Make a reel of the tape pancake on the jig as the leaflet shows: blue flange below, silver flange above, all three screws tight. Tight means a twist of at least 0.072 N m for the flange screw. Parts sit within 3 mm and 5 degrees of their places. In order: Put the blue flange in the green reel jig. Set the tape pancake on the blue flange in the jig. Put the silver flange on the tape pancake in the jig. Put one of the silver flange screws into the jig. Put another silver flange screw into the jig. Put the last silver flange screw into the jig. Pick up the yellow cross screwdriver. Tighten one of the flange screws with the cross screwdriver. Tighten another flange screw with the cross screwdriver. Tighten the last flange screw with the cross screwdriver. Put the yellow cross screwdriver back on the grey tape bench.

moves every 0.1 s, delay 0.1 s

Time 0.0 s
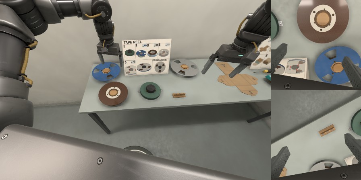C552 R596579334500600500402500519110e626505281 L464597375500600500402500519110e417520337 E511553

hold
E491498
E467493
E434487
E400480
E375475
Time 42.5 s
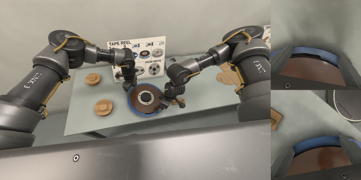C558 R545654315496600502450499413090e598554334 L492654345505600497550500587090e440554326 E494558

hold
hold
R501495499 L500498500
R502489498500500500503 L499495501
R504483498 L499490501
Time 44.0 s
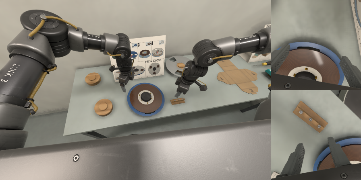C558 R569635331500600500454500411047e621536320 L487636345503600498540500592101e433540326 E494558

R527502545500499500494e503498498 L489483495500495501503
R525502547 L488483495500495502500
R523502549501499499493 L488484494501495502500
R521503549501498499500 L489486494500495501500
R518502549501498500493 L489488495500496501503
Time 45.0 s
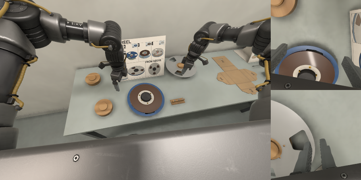C558 R591639378500600499459499409017e612542327 L478623341500600500526500597110e424531324 E494558

R501520520501500500497
R500517515
R501512510
R500506505
hold
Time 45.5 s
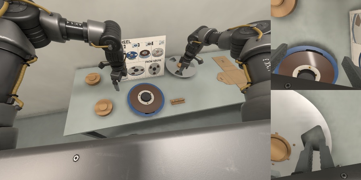C558 R592647388499600500459500409014e602550332 L478623341500600500526500597110e424531324 E494558

L500499499
hold
R500500500
R500503500
R500505500
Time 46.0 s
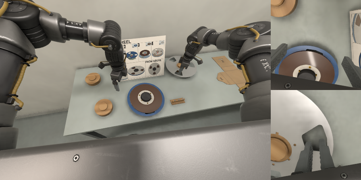C558 R592648388500600500459500409014e601551333 L478623341500600500526500597110e424531324 E494558

R500508500
R500509501
R500510501
R500510501
R500509500
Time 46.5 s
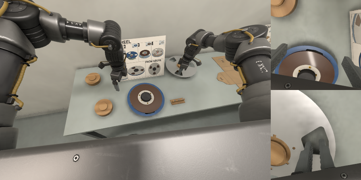C558 R592652389500600500458500409014e600554333 L478623341500600500526500597110e423531324 E494558

R500506501500500500536
hold
R500501500
hold
hold
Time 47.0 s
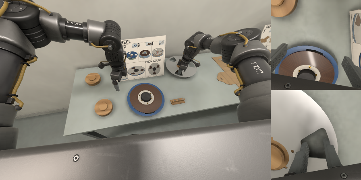C558 R592655389500600500459500409032e598556334 L478623341500600500526500597110e424531324 E494558

hold
hold
hold
hold
L500500500
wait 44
R500498500
R500496500
R500494500
R500493500
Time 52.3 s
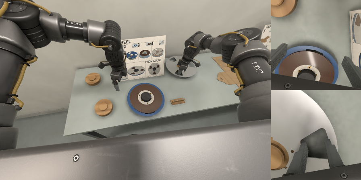C558 R592654389500600500459500409033e598556333 L478623341500600500526500597110e424531324 E494558

R499493500
R499494500
hold
hold
hold
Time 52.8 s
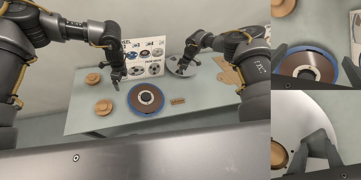C558 R592652389499600500458500409033e599554333 L478623341500600500526500597110e424531324 E494558

R500499500
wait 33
R500496499
R500492499
R501488498
R501486497
R501488496
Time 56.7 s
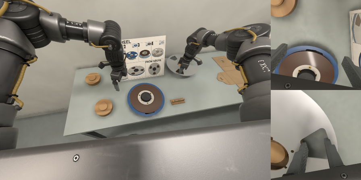C558 R593649388499600500458499409033e601552333 L478623341500600500526500597110e424531324 E494558

R501491495500499499500
R503493490500498499500
R503494486500498500500
R505494480501498500500
R505495474501497500500
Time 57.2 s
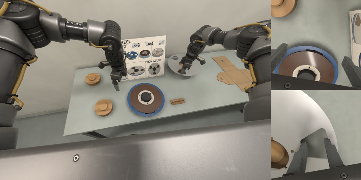C558 R594645383500600499461499408033e606548330 L478623341500600500526500597110e424531324 E494558

R507495468501497500500
R507496462500497500500
R507496459500497500500
R506496456500496500500
R504497456500496500500e528494475
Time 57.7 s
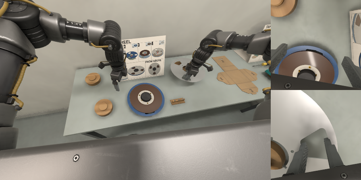C558 R597643365500600500466500406033e623545320 L478623341500600500526500597110e423531324 E494558

R503498457500496500500
R500498461500496500500
R498498463500496500500
R493498466500495500500
R489498466499495500500
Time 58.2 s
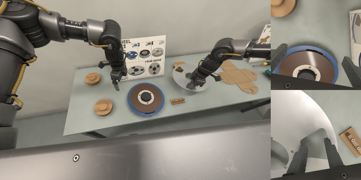C558 R598642344500600500473501404033e635543308 L478622341500600500526500597110e423531324 E494558

R483498467499494500500
R479499468500494500500e500498500
R475499468500494500500
R472499469500494500500
R469499471500494500500
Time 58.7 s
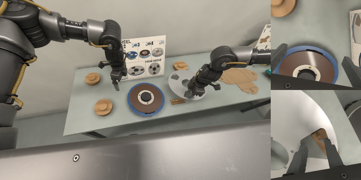C558 R587641327500600500483500401033e637543306 L478622341500600500526500597110e423531324 E494558

R467499473500494500500
R466499475500494500500
R466499478500494501500
R466500481500493501500e466500528
R466500484500493500500
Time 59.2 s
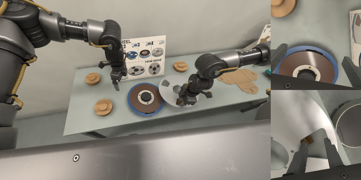C558 R570641314500600500494500400033e626544317 L478622341500600500526500597110e424531324 E494558

R467499489500494500500
R465499491500495500500
R464499492501495500500
R462500493501494500500
R461500494500494501500
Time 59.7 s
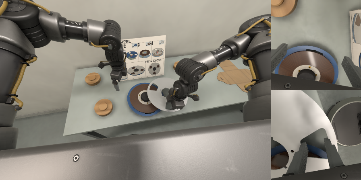C558 R552641309500600500504500400033e603545332 L478622341500600500526500597110e423531324 E494558

R461501495500495501500
R464501497501495500500
R468501498501495500500e459498509
R473501499501496501500
R477501500501497501500
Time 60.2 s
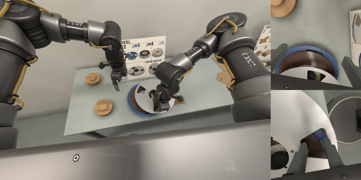C558 R534644307500600499513499401033e579548339 L478624341500600500526500597110e424533324 E494558

R482503500500497500500
R484503501
R487507500501498500500
R490509500
R493508500
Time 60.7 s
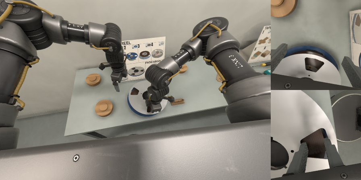C558 R525648307501600499518499402033e568550340 L478625341500600500526500597110e424533324 E494558

R495505501
R498503501
hold
R500499500
hold
hold
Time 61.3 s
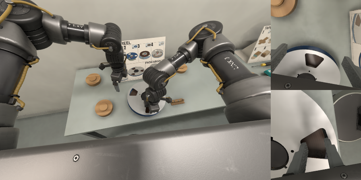C558 R523650307500600499518499402033e566553340 L478625341500600500526500597110e424533324 E494558

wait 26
R500500500
R500501500501499501500
R500502500
R500502500
R499503501
R499503500
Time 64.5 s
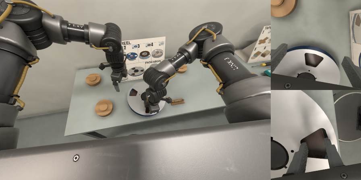C558 R523651307500600500519500402033e567554340 L478625341500600500526500597110e424533324 E494558

R500503500
R500503500
R500503500
R500503500
R500502500
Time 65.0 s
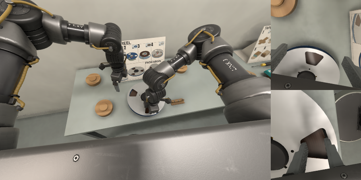C558 R523653307500600500519500402033e567556340 L478625341500600500526500597110e424533324 E494558

R500501500
hold
hold
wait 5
R500499500501499500490
R500499500501499500490
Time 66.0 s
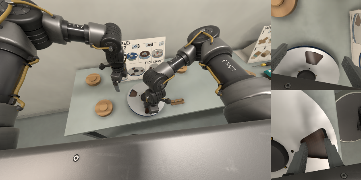C558 R523654307500600500519500402033e567557340 L478625341500600500526500597110e424533324 E494558

R500499500501500500490
R500500500501500500497
R500500500500500500500
hold
hold
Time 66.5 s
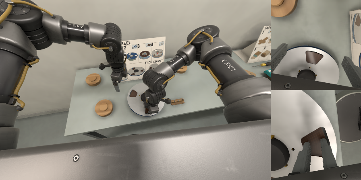C558 R523653307500600501519501402020e566557340 L478625341500600500526500597110e424533324 E494558

hold
hold
R500494500
R500488500
R501484500
R502485500
